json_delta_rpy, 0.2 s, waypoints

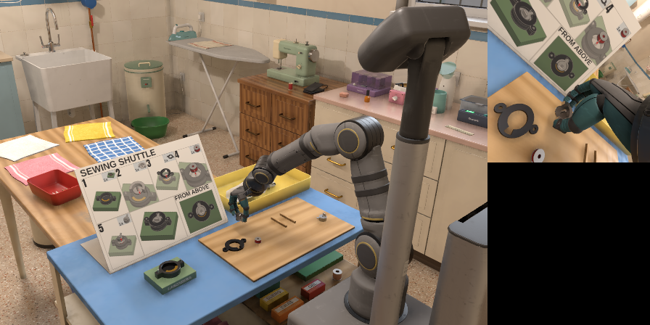R 536 37 83, 0 0 -100, 100 -6 0, 35, tips 13 14 105, 18 62 105, 3 62 105. Base. Camera -454 842 833, 70 -58 -41, -64 -77 0

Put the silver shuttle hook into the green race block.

{"arm": {"position": {"x": -1.8, "y": 17.4, "z": -0.3}, "rotation": {"roll": 0.0, "pitch": 0.0, "yaw": 6.0}, "grip": 0.25, "thumb": {"thumb_x": 0.3, "thumb_y": 11.4, "thumb_z": -1.9}, "index": {"index_x": -0.6, "index_y": -7.9, "index_z": -1.3}, "middle": {"middle_x": 0.3, "middle_y": -3.0, "middle_z": -0.5}}, "base": {"forward": 0.1, "left": -0.2, "turn_left": 0.0}}
